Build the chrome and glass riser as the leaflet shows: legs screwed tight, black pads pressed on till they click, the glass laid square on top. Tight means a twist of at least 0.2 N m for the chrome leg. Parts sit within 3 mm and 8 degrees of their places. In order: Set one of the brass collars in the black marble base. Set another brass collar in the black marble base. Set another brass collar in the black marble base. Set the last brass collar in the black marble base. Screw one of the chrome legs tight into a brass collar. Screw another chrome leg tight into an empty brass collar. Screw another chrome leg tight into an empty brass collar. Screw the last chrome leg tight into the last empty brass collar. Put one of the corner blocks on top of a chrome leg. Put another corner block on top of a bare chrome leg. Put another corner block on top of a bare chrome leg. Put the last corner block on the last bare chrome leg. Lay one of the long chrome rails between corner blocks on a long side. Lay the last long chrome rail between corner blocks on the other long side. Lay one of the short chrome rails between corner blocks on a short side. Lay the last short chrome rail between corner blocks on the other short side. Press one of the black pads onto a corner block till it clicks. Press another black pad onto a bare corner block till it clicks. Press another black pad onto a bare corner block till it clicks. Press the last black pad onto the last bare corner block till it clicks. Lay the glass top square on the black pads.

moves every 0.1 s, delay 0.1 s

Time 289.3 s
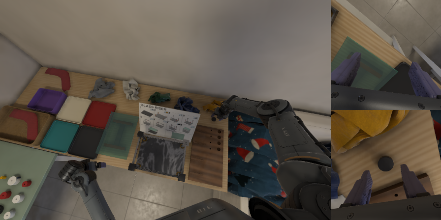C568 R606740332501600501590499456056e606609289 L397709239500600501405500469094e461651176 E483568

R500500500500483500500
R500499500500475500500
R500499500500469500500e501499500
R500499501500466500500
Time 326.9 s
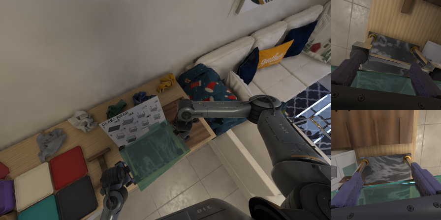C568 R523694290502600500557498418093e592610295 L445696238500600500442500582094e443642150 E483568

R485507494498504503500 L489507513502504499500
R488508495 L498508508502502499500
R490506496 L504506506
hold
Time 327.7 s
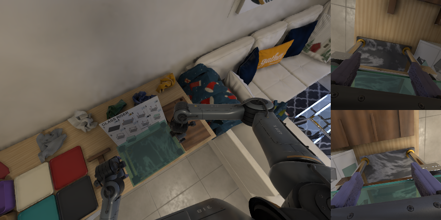C568 R520699289502600499552498415094e590612294 L439701242500600501447499585094e449644152 E483568

R489500494 L506500506
R488501493 L507502506
R487501493 L508502506501501498500
R487501493 L508501506
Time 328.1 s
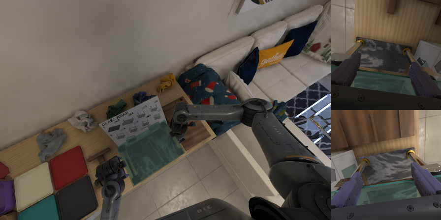C568 R520701289502600499552498414094e589613293 L439702242500600501448499585094e450644153 E483568

R486502493 L508502507
R487502493 L509502506
hold
R487500492498499503500 L510500505
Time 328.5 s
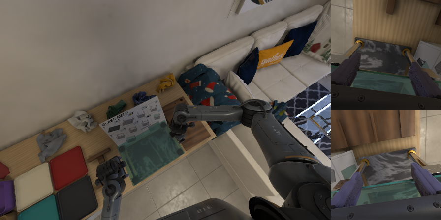C568 R520702289502600500551499414094e589614293 L439704242500600501448499585094e451644153 E483568

hold
hold
R490500494 L507500503
R494500496e501495503 L503500501
R500497499e505489506 L498497497
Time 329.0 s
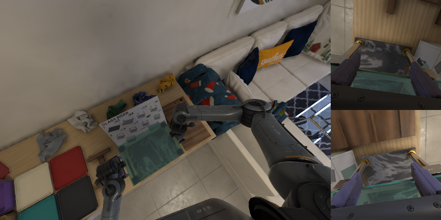C568 R520702289502600500551499414094e589614293 L439704242500600501448499585094e451644153 E483568

R506493503e510487506 L493492494
R511484506e512479509 L488482492
R513474507e511470513 L488472494500500499500
R509465507e508464515 L490466496
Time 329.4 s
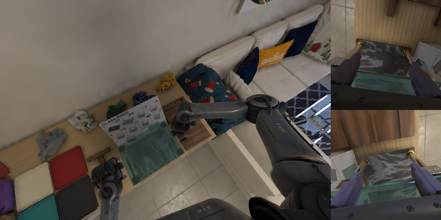C568 R523697290499600498552499415094e594603298 L435698239502600502448499585094e454643151 E483568

R505462505e503462515 L493465498
R504468503e501465513 L494470498
R503477502e500473509 L496479498
R502488501e500486504 L499490498
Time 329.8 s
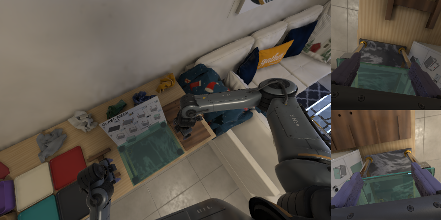C568 R525683292499600498552499415094e595592302 L433685239502600502448499585094e449643150 E483568

Re499496501 L500497500
hold
hold
hold
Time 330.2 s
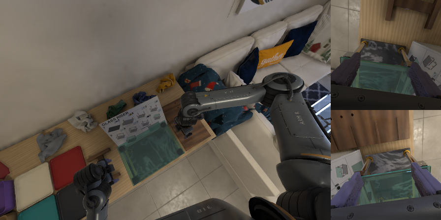C568 R526680293499600498552499415094e595588303 L432683238502600502448500585094e448643151 E483568

hold
R499500500
hold
hold
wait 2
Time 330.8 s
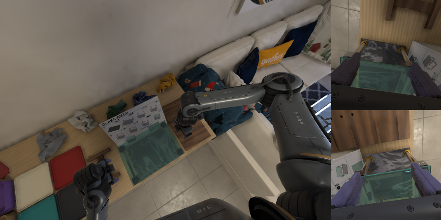C568 R525681293499600498552499415094e595588303 L432683238502600502448500585094e448643151 E483568

hold
hold
hold
hold
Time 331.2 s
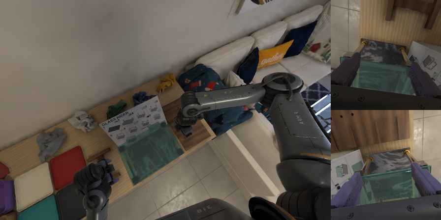C568 R525681293499600498552499415094e595588303 L432683238502600502448500585094e448643151 E483568

hold
hold
hold
hold
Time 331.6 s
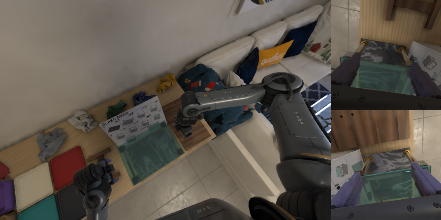C568 R525681293499600498552499415094e595588303 L432683238502600502448500585094e448643151 E483568

done
